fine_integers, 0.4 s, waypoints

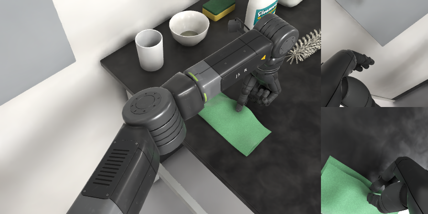R 185 -767 923, -1 63 -78, 1 -78 -63, 0, tips 14 39 124, 18 50 125, 6 45 63, -10 43 56, -22 42 51. L 364 -64 1105, 0 0 -100, -100 0 0, 96, tips 15 12 123, 21 -106 124, 4 -106 125, -13 -107 122, -28 -104 102. Camera -96 -331 1605, 49 -33 -80, -64 -77 -7
18529,-76687,92285,-24611,-112,38,0,1377,3909,12422,1792,5045,12546,614,4468,6309,-1024,4324,5598,-2200,4194,5085,36373,-6399,110502,-22236,22188,21,9600,1502,1197,12309,2111,-10563,12424,398,-10617,12531,-1256,-10692,12153,-2815,-10435,10223

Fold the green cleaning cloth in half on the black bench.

18516,-77199,92308,-24597,427,-146,0,1690,5698,11737,2015,3282,11762,615,4389,6368,-1075,4275,5554,-2138,4121,5107,36377,-6378,110502,-22242,22189,-1,9600,1502,1197,12309,2111,-10563,12424,398,-10617,12531,-1256,-10692,12153,-2815,-10435,10223
